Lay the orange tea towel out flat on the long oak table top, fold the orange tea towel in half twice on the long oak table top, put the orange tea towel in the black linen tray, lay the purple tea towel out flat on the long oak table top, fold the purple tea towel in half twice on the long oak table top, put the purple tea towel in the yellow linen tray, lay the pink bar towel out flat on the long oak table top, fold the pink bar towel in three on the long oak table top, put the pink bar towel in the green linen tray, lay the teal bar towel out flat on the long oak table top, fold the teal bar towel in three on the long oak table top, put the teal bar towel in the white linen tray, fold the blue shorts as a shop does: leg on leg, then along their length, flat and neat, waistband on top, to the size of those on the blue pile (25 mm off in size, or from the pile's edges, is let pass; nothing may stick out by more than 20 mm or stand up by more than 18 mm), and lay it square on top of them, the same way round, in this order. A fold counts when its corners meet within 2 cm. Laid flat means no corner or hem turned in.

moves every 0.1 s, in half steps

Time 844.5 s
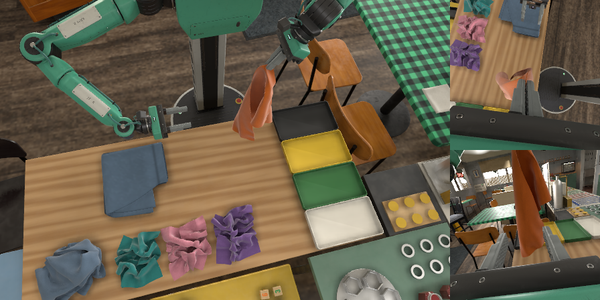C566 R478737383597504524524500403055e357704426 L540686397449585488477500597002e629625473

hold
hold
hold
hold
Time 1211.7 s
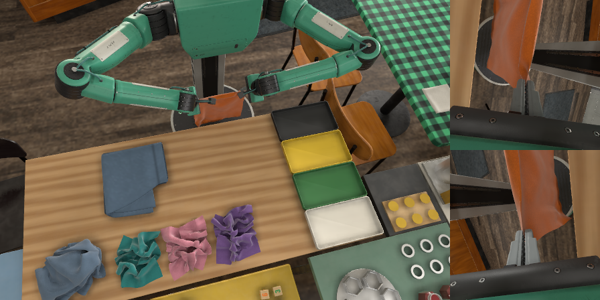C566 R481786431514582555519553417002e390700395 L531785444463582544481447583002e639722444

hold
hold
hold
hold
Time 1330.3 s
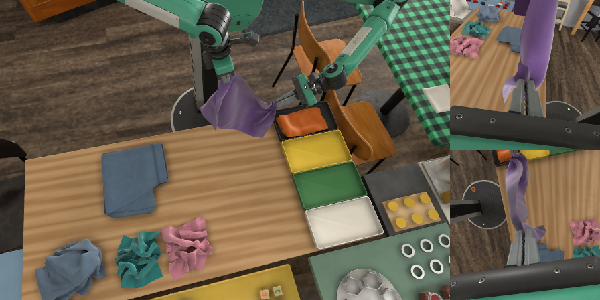C566 R510687386516599504523500403002e415615417 L556741398413546479477500597003e659693481

R531456513494500516500 L469548493493500529500
R529454513496500516500 L469548493491500529500
R529452511496500516500 L469548493491500529500
R527454511497500514500e561478516 L471546493493500527500
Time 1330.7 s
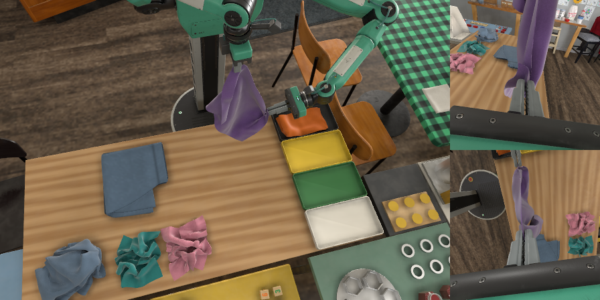C566 R517677388504600501523500403002e428609420 L550752396406524478477500597003e656711479

R515470508497500508500 L482530498496498516500
L492512501
L496504502500500498500
L496502502
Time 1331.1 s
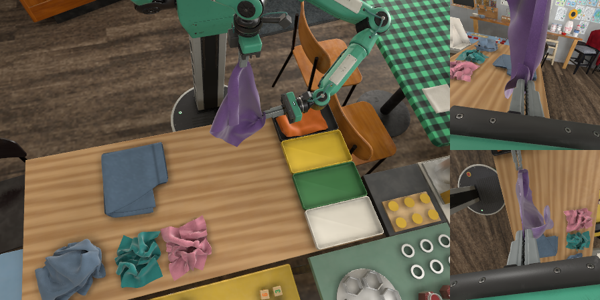C566 R520674389499600499523500403002e432607422 L548755395404515477476500597003e654719479

R496494502
hold
hold
hold
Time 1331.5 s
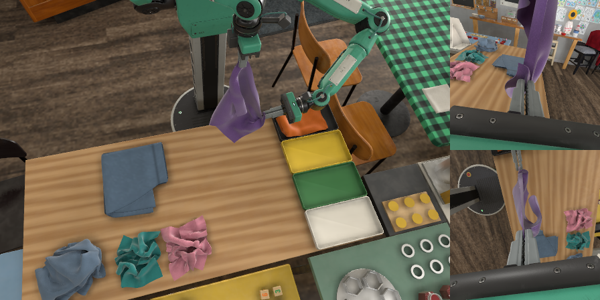C566 R520675389500600499523500403002e433607422 L548755395404515477476500597003e654719479

L500502504500500496537
hold
hold
hold
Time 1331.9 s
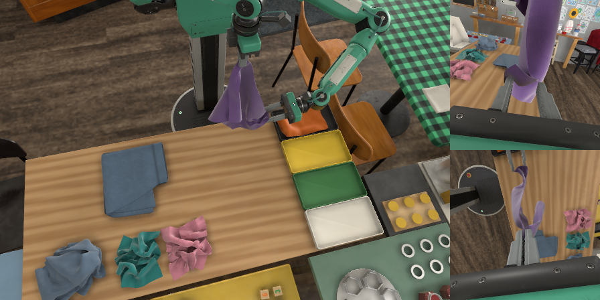C566 R519674389500600499523499403002e432607422 L548756396404516476476500597040e654718479

hold
hold
hold
hold
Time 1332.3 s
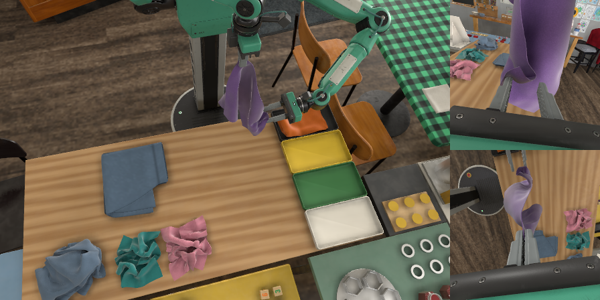C566 R519674389500600499523499403002e432607422 L548756396404517477476500597040e654718479

hold
hold
L494498499
L492498499
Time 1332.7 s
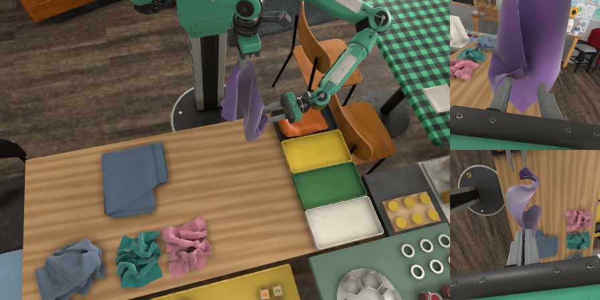C566 R519674389500600499523499403002e432607422 L548756395404517477476500597040e654718479

hold
hold
hold
hold
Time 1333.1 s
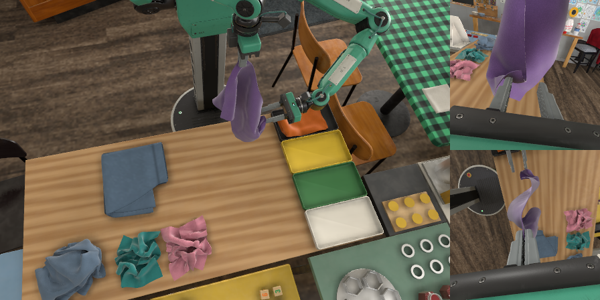C566 R519674389500600500523500403002e432607422 L547756395404517477476500597040e654718479

hold
hold
hold
hold
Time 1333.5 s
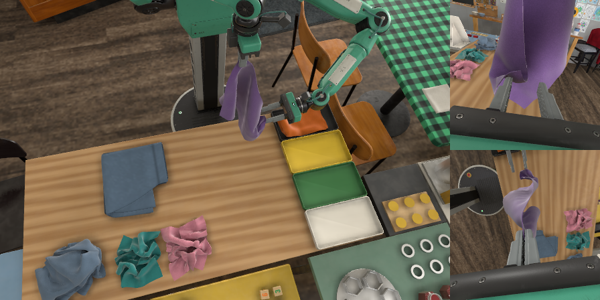C566 R519674389500600499523500403002e432607422 L547756395404517477476500597040e654718479

L502500502
L520512506497500506500
L541526510497500512500e500520522
L551534515497500514500
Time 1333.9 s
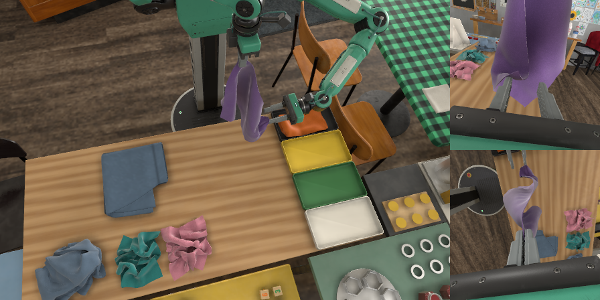C566 R519674389500600500523500403002e432607422 L552759396404513477476500597040e654720482

L551536515497500514500
L547536517497500514500
L547534517497500514500
L549534515497502512500
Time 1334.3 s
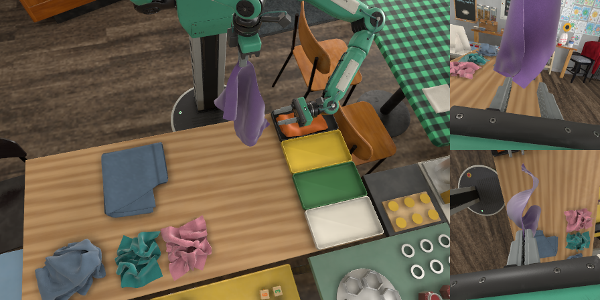C566 R519674389500600499523499403002e432607422 L563767399403502476476500597040e654725488

L551536513497500514500
L553536515497500514500
L549534515497500512500
L529520511497500508500
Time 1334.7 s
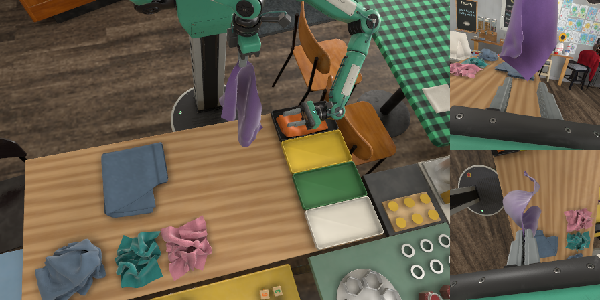C566 R519674389500600499523499403002e432607422 L575775402403492477477500597040e652730491

L508506505
hold
hold
hold
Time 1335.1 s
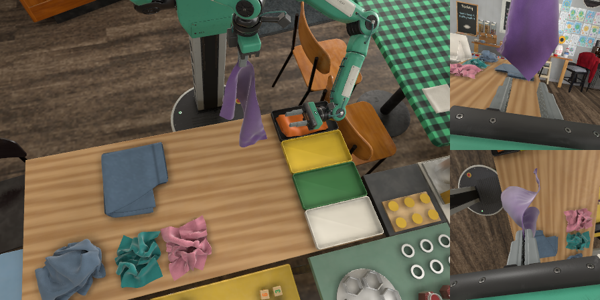C566 R519674389500600500523499403002e432607422 L576776402403491477477500597040e652731491

hold
L498498502
hold
hold
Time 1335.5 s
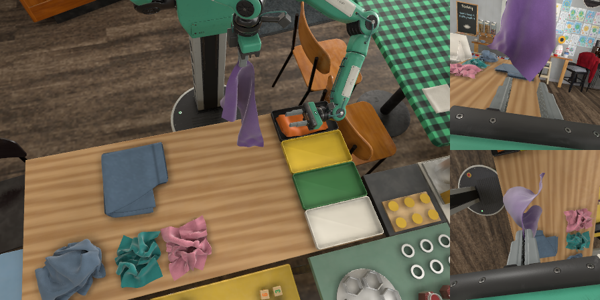C566 R519674389500600499523499403002e432607422 L576776402403491477477500597040e652731491

hold
hold
hold
hold
